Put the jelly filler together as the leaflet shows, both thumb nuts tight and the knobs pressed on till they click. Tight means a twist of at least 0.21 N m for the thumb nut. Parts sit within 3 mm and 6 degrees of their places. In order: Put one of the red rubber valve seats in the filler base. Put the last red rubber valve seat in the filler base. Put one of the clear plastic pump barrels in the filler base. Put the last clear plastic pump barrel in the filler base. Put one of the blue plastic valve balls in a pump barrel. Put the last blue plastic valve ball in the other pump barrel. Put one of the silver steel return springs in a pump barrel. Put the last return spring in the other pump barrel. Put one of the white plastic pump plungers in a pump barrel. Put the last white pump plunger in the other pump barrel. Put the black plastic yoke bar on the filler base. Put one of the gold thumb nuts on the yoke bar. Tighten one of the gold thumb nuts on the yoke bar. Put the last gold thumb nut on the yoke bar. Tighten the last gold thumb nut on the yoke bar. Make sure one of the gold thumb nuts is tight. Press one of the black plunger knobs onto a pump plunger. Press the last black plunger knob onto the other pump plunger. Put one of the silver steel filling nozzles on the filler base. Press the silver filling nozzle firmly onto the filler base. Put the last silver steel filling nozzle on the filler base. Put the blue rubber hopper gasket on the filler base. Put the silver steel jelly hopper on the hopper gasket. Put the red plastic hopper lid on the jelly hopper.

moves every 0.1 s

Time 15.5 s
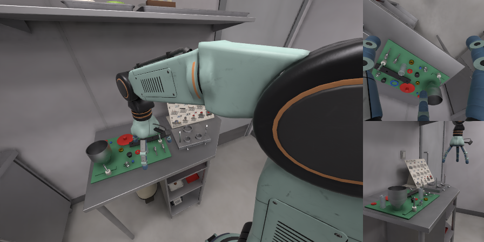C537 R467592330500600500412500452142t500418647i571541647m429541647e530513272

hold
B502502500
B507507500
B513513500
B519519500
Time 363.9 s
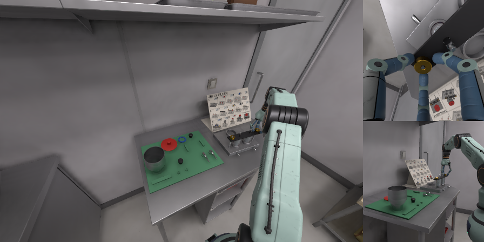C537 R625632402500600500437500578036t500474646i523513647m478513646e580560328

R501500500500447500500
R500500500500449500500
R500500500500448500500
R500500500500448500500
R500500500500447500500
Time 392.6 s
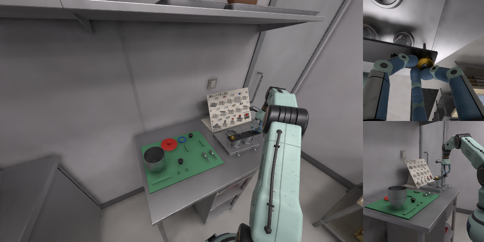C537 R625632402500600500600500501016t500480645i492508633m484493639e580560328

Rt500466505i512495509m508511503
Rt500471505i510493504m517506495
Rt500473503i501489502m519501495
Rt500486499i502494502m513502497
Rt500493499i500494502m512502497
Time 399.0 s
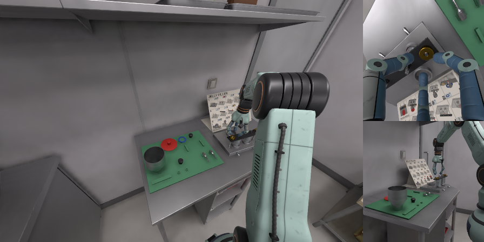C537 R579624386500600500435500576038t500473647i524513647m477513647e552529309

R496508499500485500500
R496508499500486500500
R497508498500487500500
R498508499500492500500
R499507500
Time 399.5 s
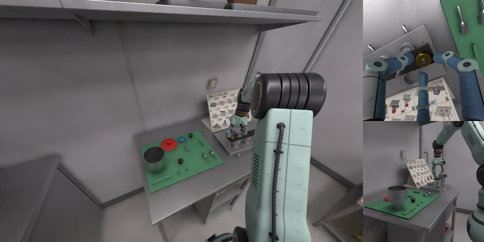C537 R578628385500600500420500560038t500473647i524513647m477513647e552530310

R500508500
R500508500
R500508500
R500507500
R500504500
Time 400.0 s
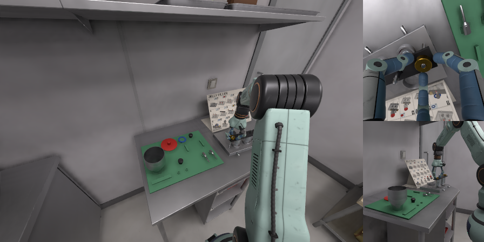C537 R578632385500600500421500561038t500473647i524513647m477513647e552531311

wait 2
Rt500510500i491495500m508495500
hold
Rt500508500
Rt500504500m506497499
R500501500t500507499i493496498m510495498
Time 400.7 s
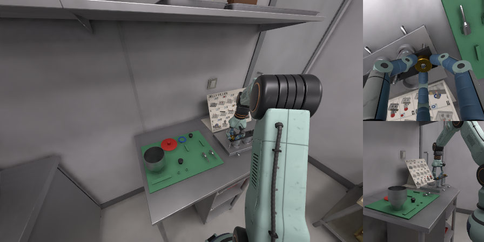C537 R578632385500600500421500561025t500480648i518510648m482511648e552531311

Rt500509497i491495496m513494496
Rt500511496i489494495m514493495
Rt500512494i487492493m515492492
Rt500513493i486492493m515491493
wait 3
R500500500499519500500
R500500500499535500500
R499501499500526500500
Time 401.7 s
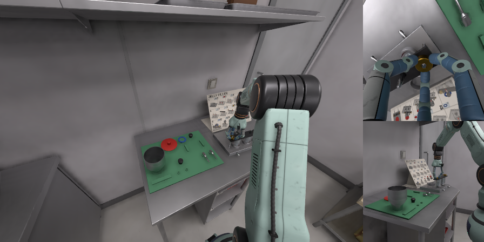C537 R578632385500600500439501579023t500481647i519508648m485513648e552531312

Rt500502500i494501499m500494498
Rt500503499i489504497m498488496
Rt500504499i485505496m497487497
R499500500500504500500t500507497i483505493m500485495
R500500501500520500500t500509496i483501493m506487494
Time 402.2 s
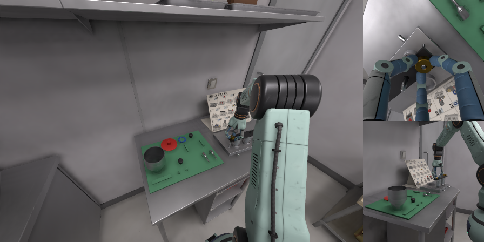C537 R578632385500600500447500585025t500480648i515513647m479506647e552531311

R500500501500533500500t500511496i485497493m512491494
R501500501500525500500
R501500500500511500500t500502500i504491501m509505500
Rt500503499i505488501m512508500
Rt500504498i504487500m513508500
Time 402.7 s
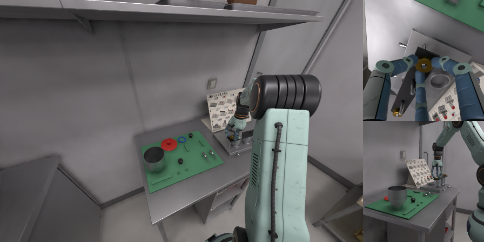C537 R578632385501600500478500598024t500481648i516514648m480505647e552531312

R499500500500503500500t500506497i500485498m515506499
R499501500500519500500t500505497i497488497m515505496
R500500500500533501500i496498498m510499495
R499501500500525501500t500501499i495506499m502495497
R499500500i495512499m493489498
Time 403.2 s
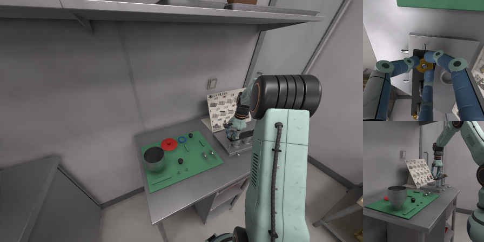C537 R578632385500600500512500599019t500484646i518500646m492517646e552531312

Rt500499501i496513499m490491499
Rt500499502i496512499m490491499
R501500499500503500500i494510498m493489498
R500500499500520500500t500501501i493505499m497487497
R500500500500534500500
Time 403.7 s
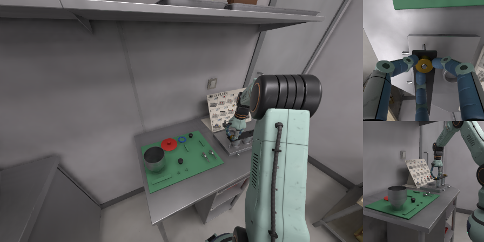C537 R578632385500600500525500597026t500482648i514519646m478504645e552531311

R500500500500525500500
Rt500502497i503486501m509509502
R500500500500501500500t500503496i501486501m508510503
Rt500504494i500485500m508510502
Rt500503497i495493499m504502501
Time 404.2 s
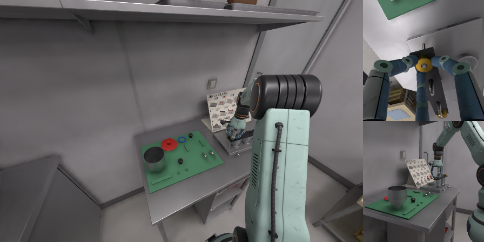C537 R578632385500600500546500589023t500482645i515513649m482509648e552531311

Rt500501501i498499499m500497499
Rt500497503i501504499m497497499
Rt500494503i504506499m496499498
R501500500t500493501i505507499m494500499
Rt500492500i507504499m493504499
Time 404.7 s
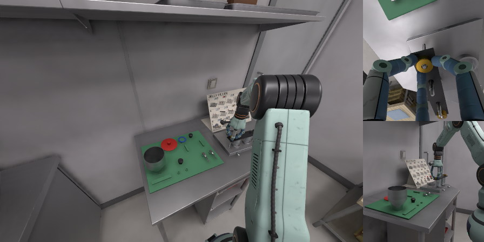C537 R578632385500600500545500589029t500478647i518515647m479507646e552531311

Ri506500499m497504500
Ri504498500m499505501
Ri502497500m501503501
Rm501502500
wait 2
Rt500505500i495497500m505498500
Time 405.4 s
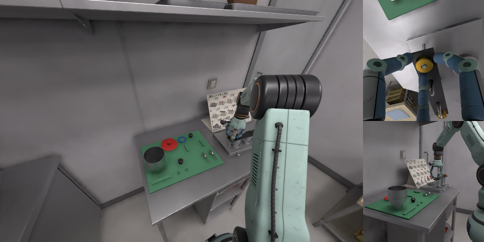C537 R578632385500600500545500589038t500473647i524514647m477513646e552531311

Rm504498500
Rt500505500i495497500m504498500
Rt500505500i495497500m505498500
Rt500503499i496497498m504498499
Rt500509496i487492493m512493494
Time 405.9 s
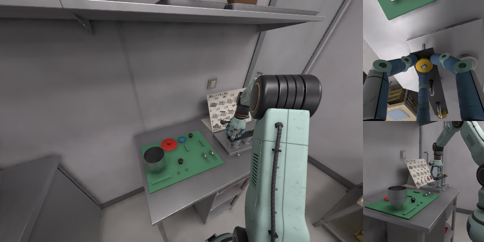C537 R578632385500600500545500589026t500480647i519511647m482511647e552531311

Rt500509495i485491491m514492492
Ri486492493
R500499500500506500500t500510496i484492492m515492492
R500499500500515500500t500511495i482491490m517491491
R500499499500516500500i481491490m517490491
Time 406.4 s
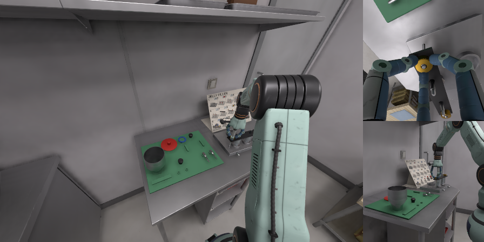C537 R578632385500600500554500584023t500481645i518509646m484511646e552531312

Rt500514493i478491488m518487489
Rt500515492i475490486m519485487
Rt500517491i473490484m521483485
hold
R499498500500506500500i472490484
R499498500500515500500m520482485
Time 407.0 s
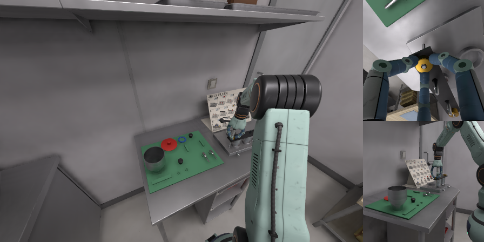C537 R578632385500600500562500578023t500482645i519508646m485512645e552531311

R499498500500516500500
R499498500500509500500
Ri471492484m518480485
hold
hold
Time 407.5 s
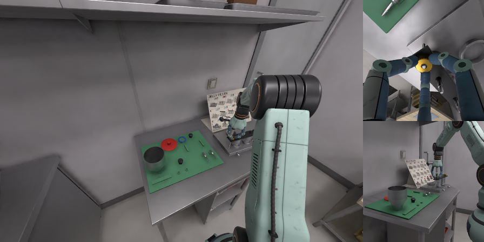C537 R578632385500600500573500569023t500482645i519508646m486513645e552531311

R499498500500511500500i471493484m517478485
R499498500500519500500
R500498500500514500500
Ri471494484m517477485
hold
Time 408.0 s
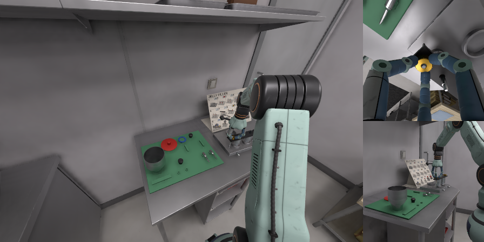C537 R578632385499600500583501555022t500481645i518508646m486512645e552531312

Rt501517491i470495484m516476485
hold
hold
R499498500
R499497500t501517491i473493484m515476485
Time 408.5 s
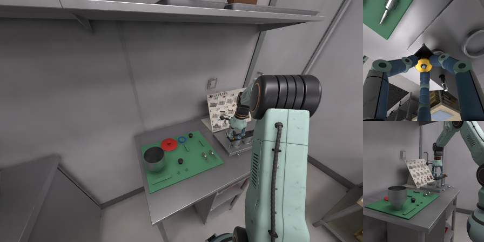C537 R578632385499600500583501555022t500481645i516510646m485512645e552531312

hold
hold
Rt500509496i486496494m510488493
Rt500501500i500500501m501500500
Rt500498500i502501500m498501500
Rt500496500i504502500m496502500
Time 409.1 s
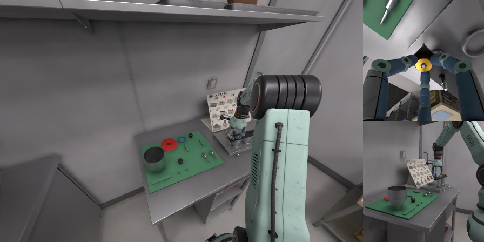C537 R578632385499600500584500555027t500479646i518511647m483514646e552531311

Rt500493500i507503500m493502500
Rt500493501i507503500m492502500
Rm494501500
Ri502501500
R500500500
R500497500t500499500
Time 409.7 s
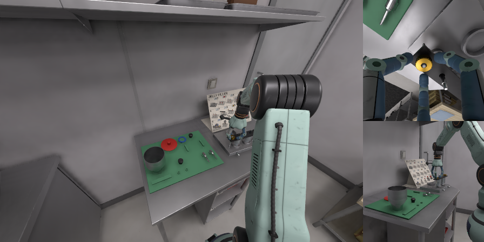C537 R578631385500600500584501554041t500472646i525514646m475515646e552531311

R500493500
R500488500
R499483499500496500500
R497478499500489500500
R497481499500488500500
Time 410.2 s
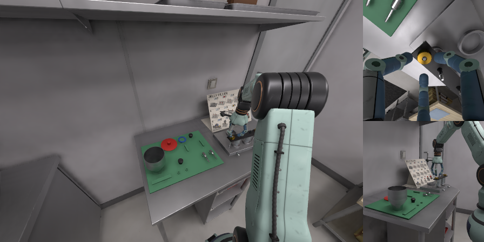C537 R577624385500600500579500561042t500471646i525514646m475515646e551529309

R499491500500493500500
hold
hold
hold
hold
hold
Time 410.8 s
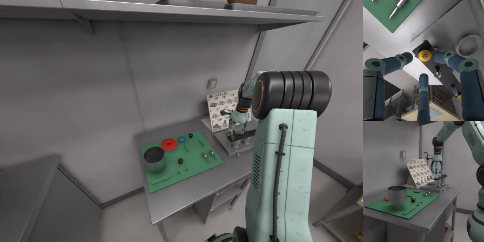C537 R577622385500600500576500566042t500471646i525514646m475515646e551528308

R500502500
hold
hold
hold
R491500497500493500500t500497500i503501500m497501500
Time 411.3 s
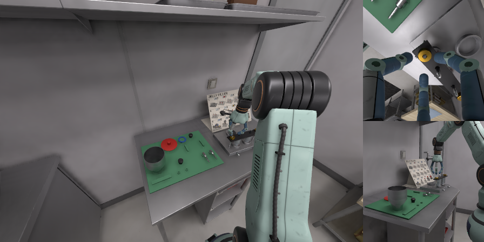C537 R576622385500600500575500566042t500471646i525515646m475515646e551528308

R482500494500486500500
R477499492500484500500
R477499493500484500500i501501500
R478499494500483500500
R479500493500483500500
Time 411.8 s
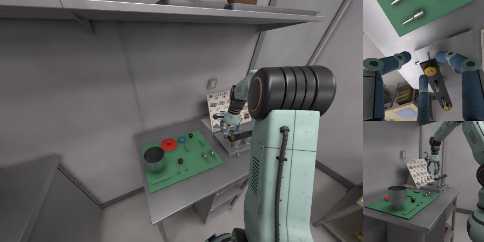C537 R565622381500600500551500586048t500468646i528516647m472516646e546525304

R478499493500484500500
R479499493500484500500
R479500493499484500500
R479499493499484500500
R479500493500483501500
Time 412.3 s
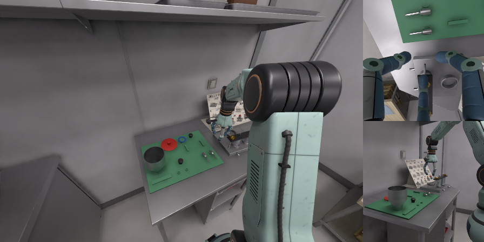C537 R553622377500600500522500597048t500468646i528516647m472516646e541523300

R478501493500483501500
R475504492500483500500
R470508492500483500500
R467509491500482500500
R468509491500482500500
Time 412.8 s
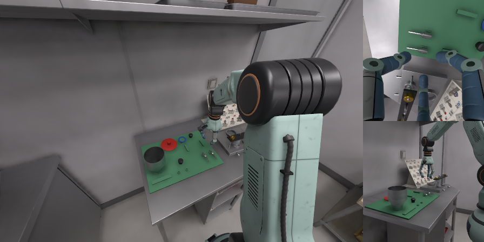C537 R537625373501600500489500599048t500468646i528516647m472516646e537521297

R468510491500482501500
R469510491500483501500
R468510490500482500500
R468510490499482500500
R468511490499482501500
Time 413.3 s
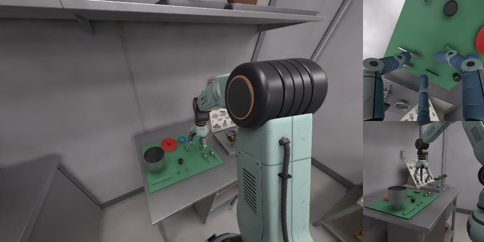C537 R520631368501600500457501590048t500468646i528516647m472516646e532521296

R468511491500482501500
R469511491500482500500
R471511491500483500500
R475513492500487501500
R481515493500492501500
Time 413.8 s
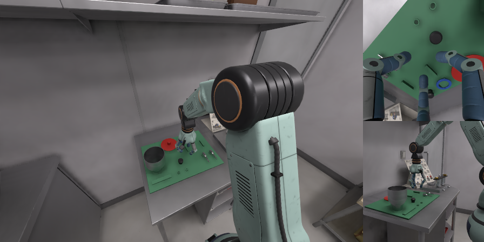C537 R505637363501600500433500574048t500468646i528516647m472516646e526523297

R484516494500494501500
R484517495500494500500
R484517494500494500500
R485517494500494500500
R491510497
